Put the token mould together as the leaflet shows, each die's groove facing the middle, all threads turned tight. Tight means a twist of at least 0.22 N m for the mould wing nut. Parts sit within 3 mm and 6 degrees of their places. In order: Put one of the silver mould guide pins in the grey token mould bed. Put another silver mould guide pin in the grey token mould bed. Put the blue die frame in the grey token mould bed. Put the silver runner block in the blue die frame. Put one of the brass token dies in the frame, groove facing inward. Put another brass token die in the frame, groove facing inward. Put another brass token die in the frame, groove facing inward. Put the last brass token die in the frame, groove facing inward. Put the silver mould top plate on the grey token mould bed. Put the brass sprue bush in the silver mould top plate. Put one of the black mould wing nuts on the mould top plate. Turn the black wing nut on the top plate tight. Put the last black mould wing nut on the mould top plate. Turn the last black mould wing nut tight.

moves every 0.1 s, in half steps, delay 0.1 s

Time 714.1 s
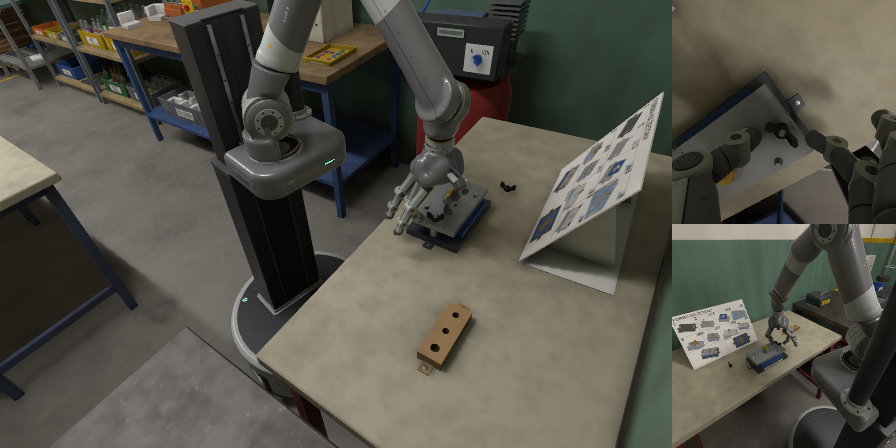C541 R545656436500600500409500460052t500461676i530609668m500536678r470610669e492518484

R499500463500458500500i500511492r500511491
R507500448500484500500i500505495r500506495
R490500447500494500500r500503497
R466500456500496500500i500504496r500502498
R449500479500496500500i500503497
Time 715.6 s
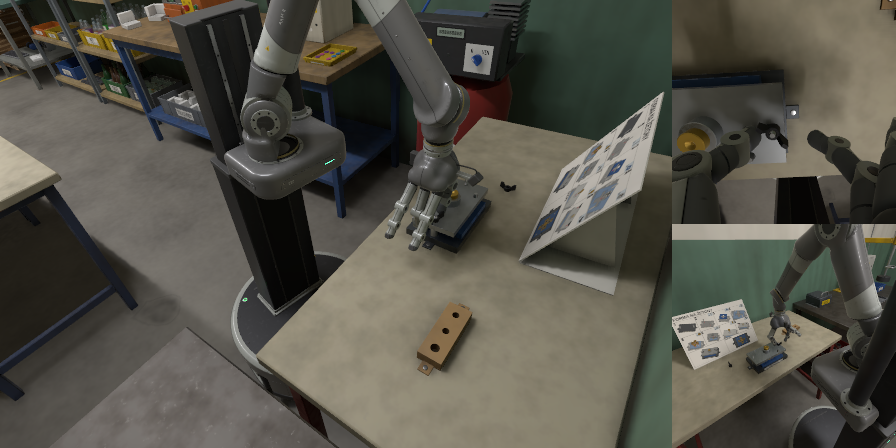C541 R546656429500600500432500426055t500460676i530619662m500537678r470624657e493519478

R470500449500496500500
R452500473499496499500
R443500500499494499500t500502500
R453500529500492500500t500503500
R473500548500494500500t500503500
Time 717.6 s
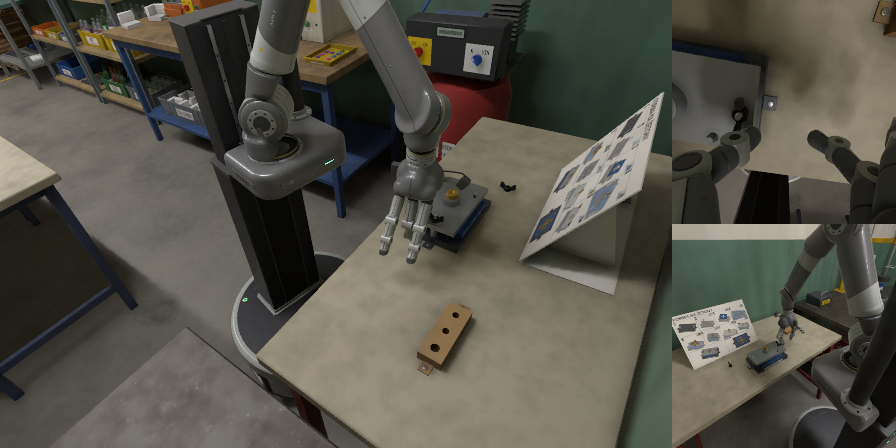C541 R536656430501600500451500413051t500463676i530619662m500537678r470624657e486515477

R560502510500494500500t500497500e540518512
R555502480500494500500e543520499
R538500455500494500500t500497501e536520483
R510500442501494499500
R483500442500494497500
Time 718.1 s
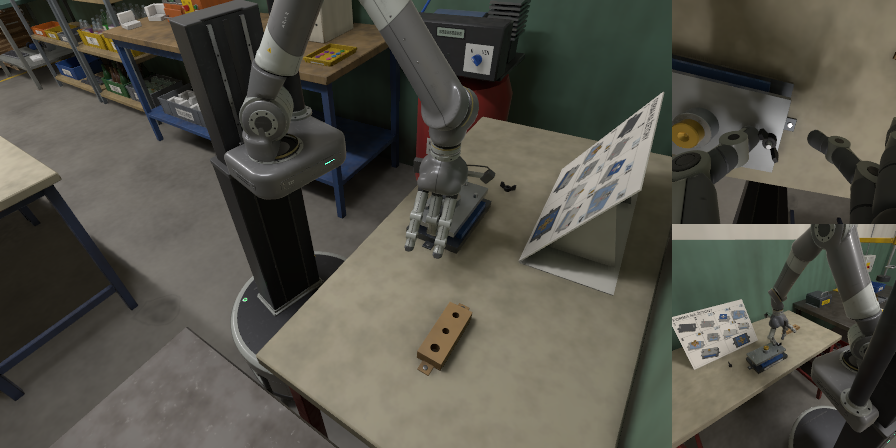C541 R548657427500600500456500410055t500459676i530619662m500537678r470624657e495520475

R458500462499494499500
R445500487500494500500t500502499
R450500516500494500500t500503499
R461500538499494501500
R489500553499494501500
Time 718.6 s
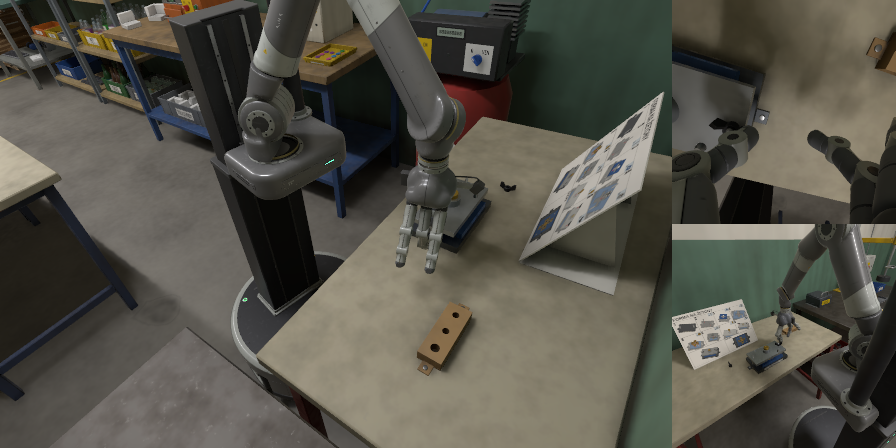C541 R537657423501600500461500408054t500461676i530619662m500537678r470624657e488517474

R517500555500494500500
R542502538501494501500
R551502518501494501500t500498500
R536502508500496500500t500497500
hold
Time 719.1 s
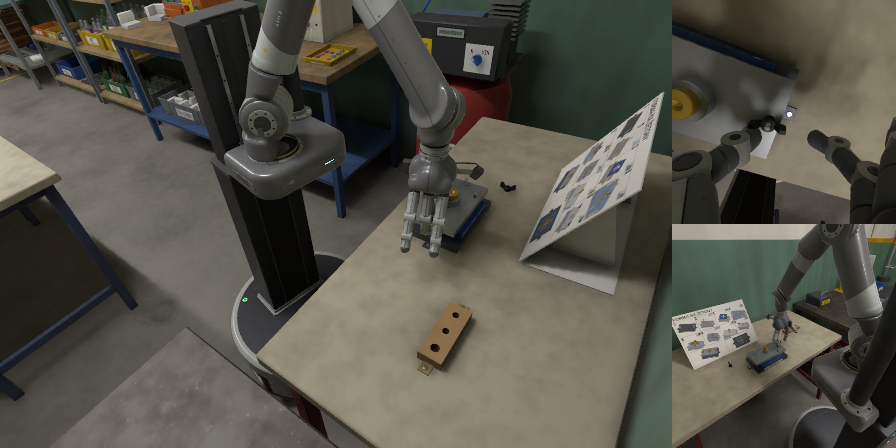C541 R545657433500600500467500406053t500461675i530619662m500537678r470624657e491518477

hold
Rt500499501
Rm500496500
R501500501500496500500m500488500
R501500504500492500500m500488500
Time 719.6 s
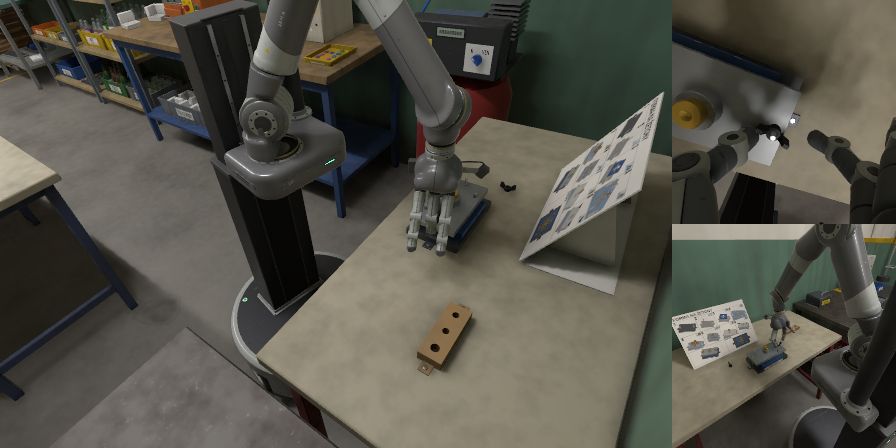C541 R545657433500600500467500406053t500459676i530619662m500535678r470624657e491518477

R501500507500490500500m500488500
R502500509500490500500m500488500
R504500507500490500500t500506499i500505495m500494498r500499501
R504502507500490500500t500521495i500503498m500477490r500495504
R500500506500492500500t500508499i500506495m500496500r500501500
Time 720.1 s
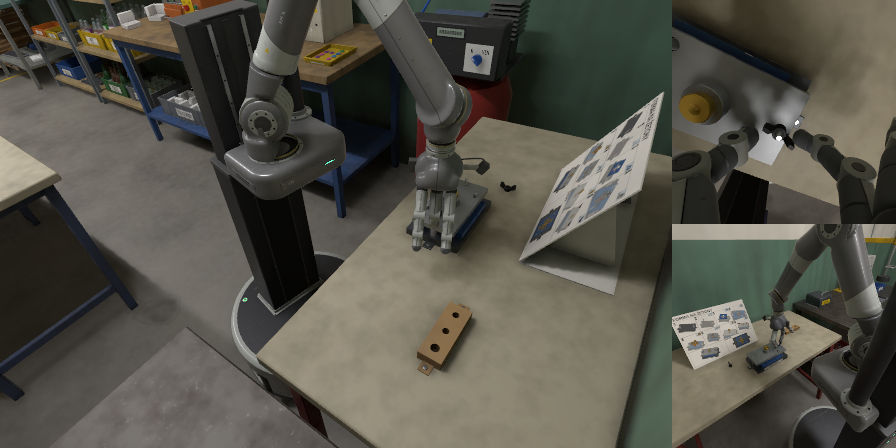C541 R546657435500600500476500403033t500462676i530619662m500518677r470624657e490518477

R498500504500494500500t500511501m500505503
R500500506t500508502m500508503
R500500503500504500500t500510501
R500500500500524500500t500507498i500499500m500484495r500498502
R500500500500548500500t500520490i500496503m500461480r500494505
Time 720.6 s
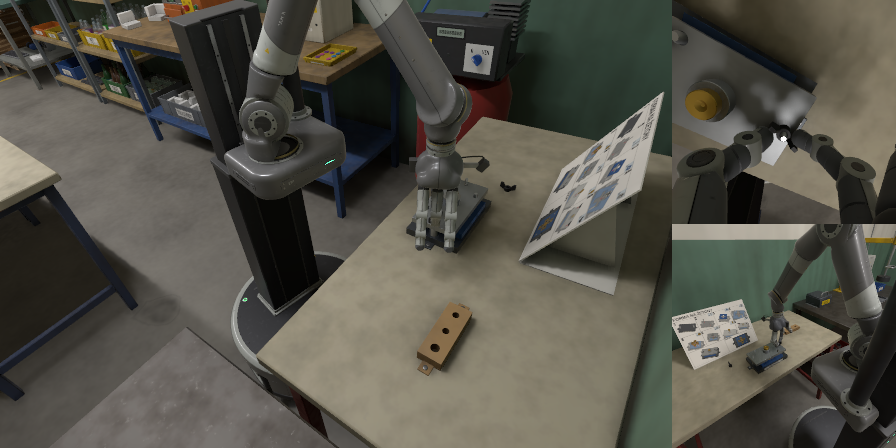C541 R546657436500600500476500403018t500478676i530624657m500519678r470625657e490518478

R500500500500570500500t500533481i500493506m500446464r500493506
R500500503501586499500t500532481i500492506m500450464r500493506
R504500504501592499500t500526486i500492506m500456469r500492506
R503500503501594499500t500524488i500492506m500457471r500492506
R503504503501596499500t500517493i500492505m500458472r500492506
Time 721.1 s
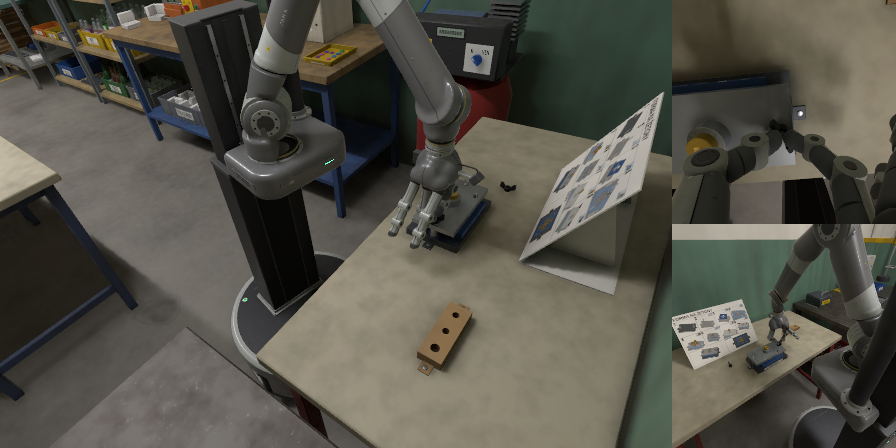C541 R546657436500600499412500452000t500490669i530613666m500510677r470613666e492518483

R501504501500596500500t500512495i500492505m500463476r500492505e524512535
R503506500500594500500t500508497i500492505m500470482r500493504
R503506500501592499500t500504499i500492505m500477487r500496502
R501506499501580499500t500500501i500492505m500482491r500495503
R501506499501564499500t500498502i500494503m500486493r500494503
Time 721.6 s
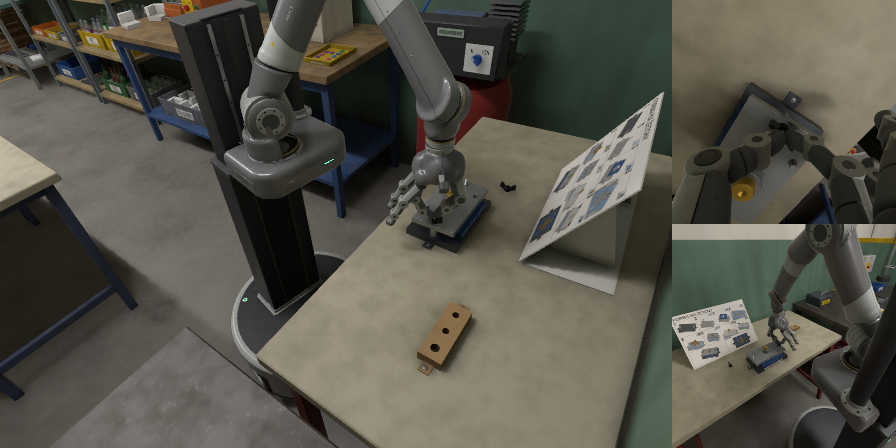C541 R546656436500600499405501532000t500488671i530601674m500510677r470604672e497521492

R503506497503538500500t500496502m500489495
R503508497503518500500t500495502m500491496
Rt500494503i500498501m500493497r500496501
Ri500498501r500496501
R503504495t500496502m500494497r500498501
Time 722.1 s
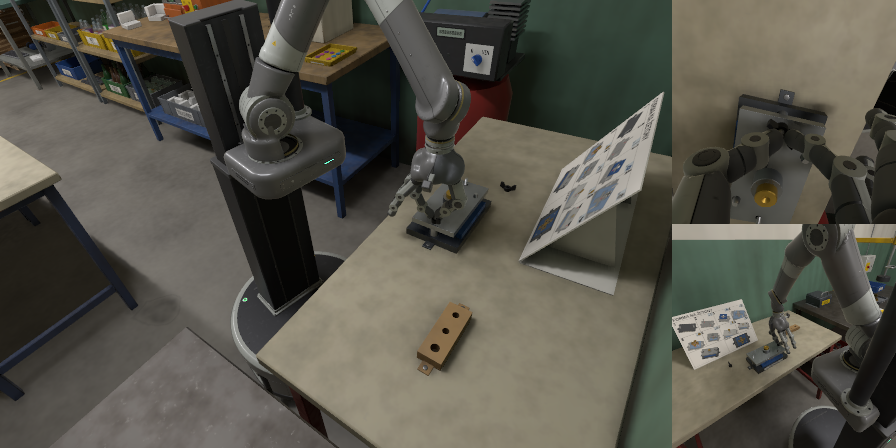C541 R546656437500600499411501546000t500487671i530597676m500511677r470597675e498522494

R502486496t500499501i500501500m500498499r500502500
R504466496500502500500t500499500i500501499m500501500r500503499
R511456503500482500500t500498500m500501500
R516464512501456501500t500492501i500508495m500511501r500508495
R523478517501436501500t500480503i500517490m500520501r500516490
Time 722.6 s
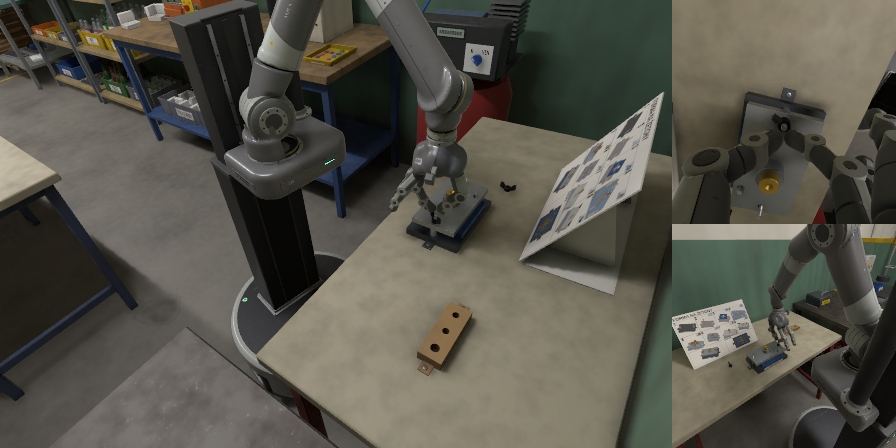C541 R547649437500600499407501536003t500485672i530597675m500512677r470598675e492519493

R526488520500424500500t500474503i500520488m500525500r500519488
R527492521500418500500t500480503i500518488m500518500r500517488
R527494521500418500500t500489502i500512491r500511492
R529494520500418500500t500496501i500507494r500507495
R526494520500418500500
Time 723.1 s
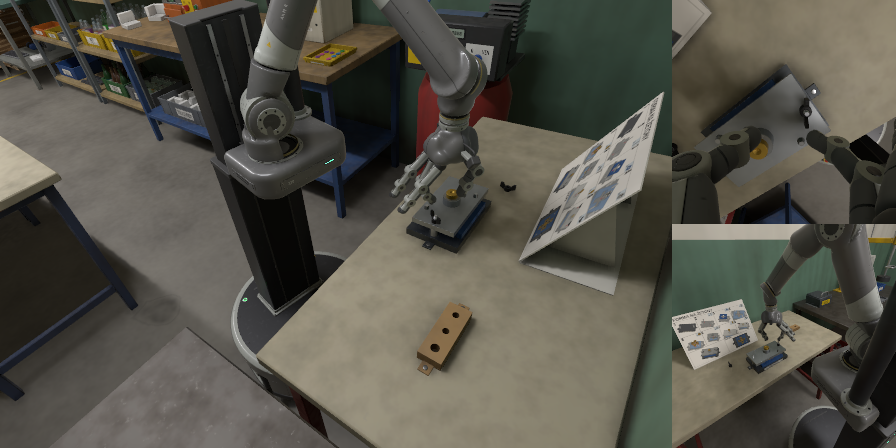C541 R554646443500600499407500463054t500461676i530622660m500537678r470622659e490517489

R527494518501418499500t500499500i500502498m500501500r500501499
R526496520501420499500r500502498
R527496521500420500500
R527498521500418500500
R529498520500418500500
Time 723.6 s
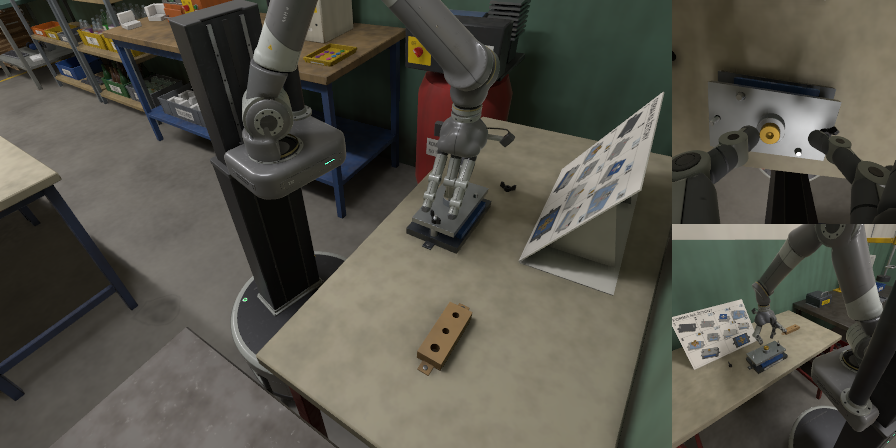C541 R562645448500600500462500408055t500460676i530624657m500538678r470623659e491518485

R527498518500418500500
R526498520500418500500
R527498521500418500500
R527498521500418500500
R526500520500418500500e513508496
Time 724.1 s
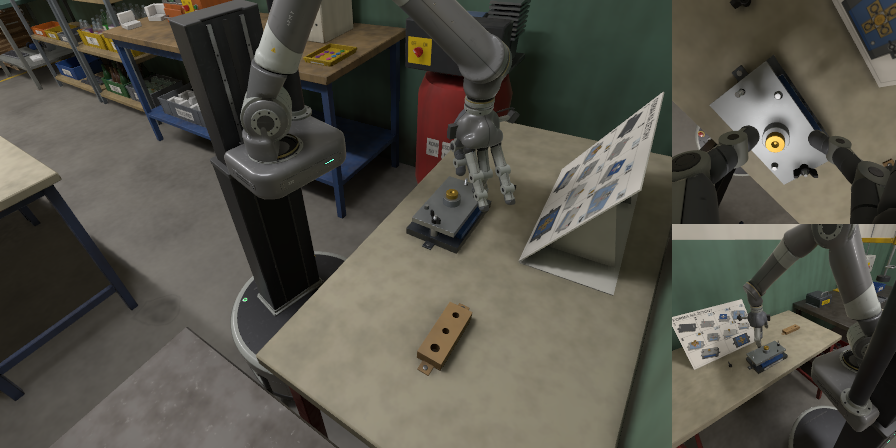C541 R570644454500600499540499408056t500460676i530624657m500538678r470623659e494519482

R526500520500418500500
R527500521501418501500
R529500520500418500500
R529500520500418500500
R527500521500418500500
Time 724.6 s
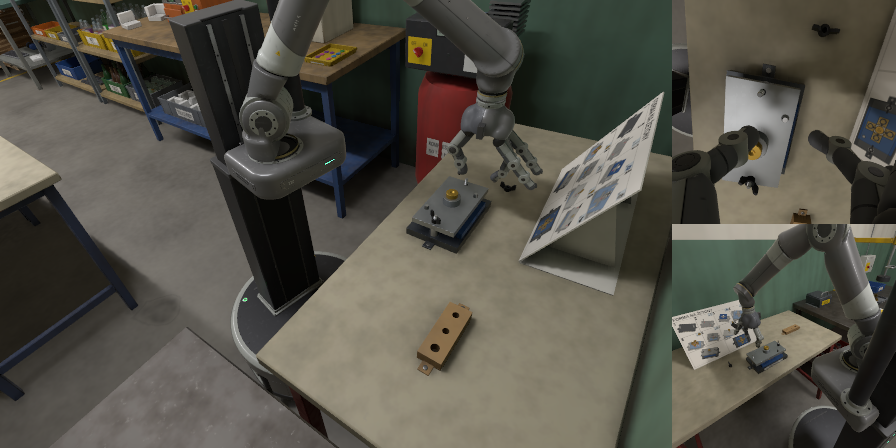C541 R578645460500600499594500465056t500460676i530624657m500538678r470623659e498521480

R526502520500418500500
R527504518500418500500
R529506520500420500500
R527508521500420500500
R526508520500418500500
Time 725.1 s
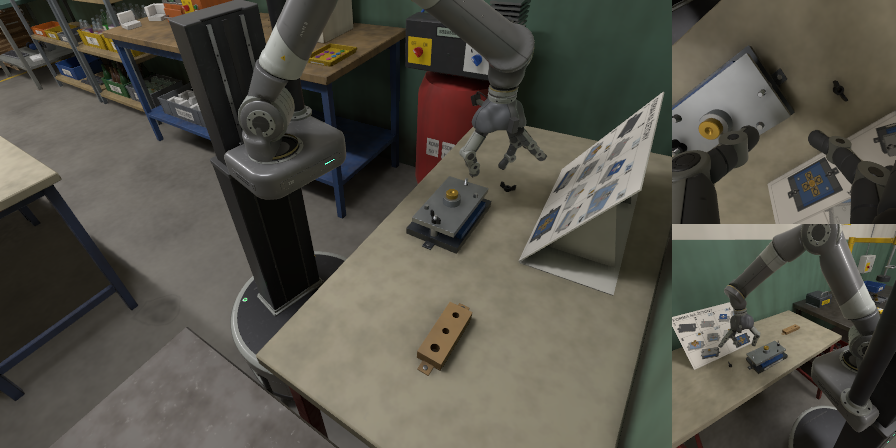C541 R585646465500600499591501542056t500460676i530624657m500538678r470623659e503525476

R526510520500418500500
R529512520500418500500
R529516520500418500500e523520490
R527516521500418500500e525520491
R527518521500418500500e525522486
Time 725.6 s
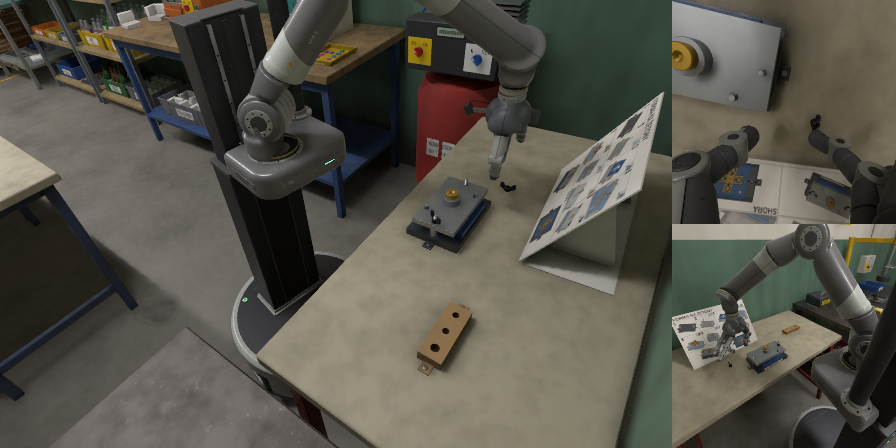C541 R593649471500600499533501594056t500460676i530624657m500538678r470623659e509530472

R527522518500418500500e526524484
R527524518500418500500
R527526521500418500500
R527530521501420499500
R526532520501422499500
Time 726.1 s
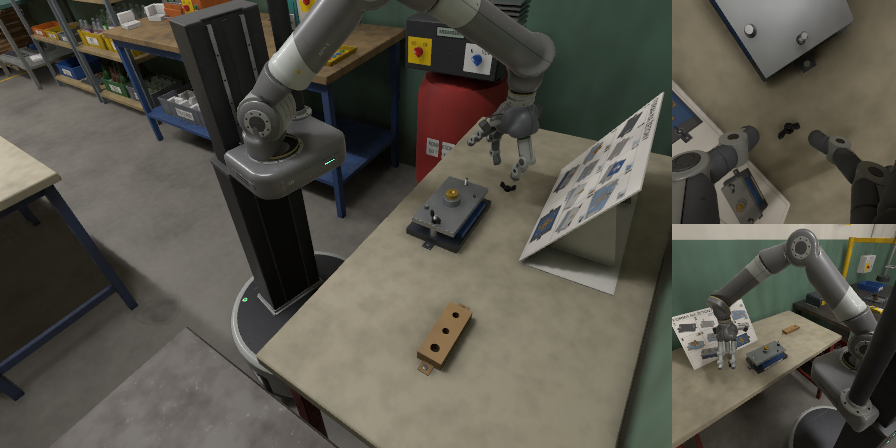C541 R601656477500600499455501589056t500460676i530624657m500538678r470623659e517538468

R522528515500432500500
R518524514500448500500
R510514508500472500500
R501504501
hold
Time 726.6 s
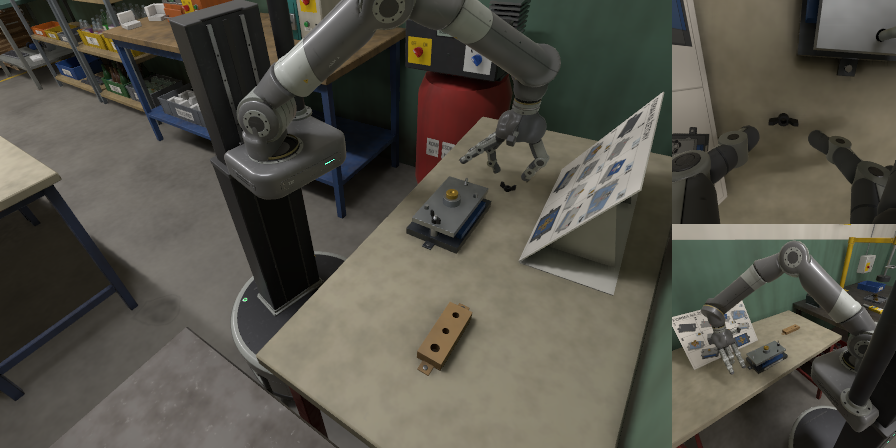C541 R605662480499600499419500559056t500460676i530624657m500538678r470623659e521543465

hold
R499518499501502499500
R499534499
R499536499
R499530501
